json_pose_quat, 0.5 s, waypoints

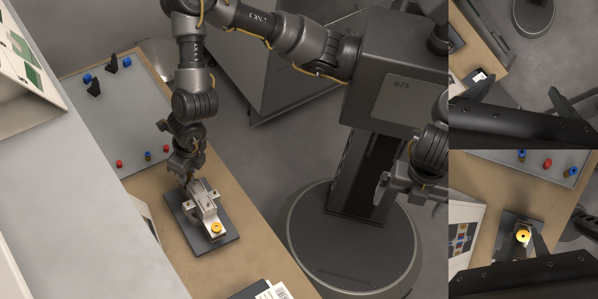R 361 -519 94, -2 0 -100, -96 27 2, 33. L 457 -19 342, 0 0 -100, 0 100 0, 110. Base. Camera 1225 -267 1502, -56 -11 -82, -25 97 5
{"right": {"position": [0.361, -0.519, 0.094], "rotation": [0.007, 0.604, -0.797, -0.007], "gripper": 0.033}, "left": {"position": [0.457, -0.019, 0.342], "rotation": [0.000, 0.000, -1.000, 0.000], "gripper": 0.110}, "base": [0.000, 0.000, 0.000]}

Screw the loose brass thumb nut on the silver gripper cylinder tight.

{"right": {"position": [0.361, -0.520, 0.094], "rotation": [0.001, 0.929, -0.371, -0.005]}, "left": {"position": [0.457, -0.020, 0.342]}}
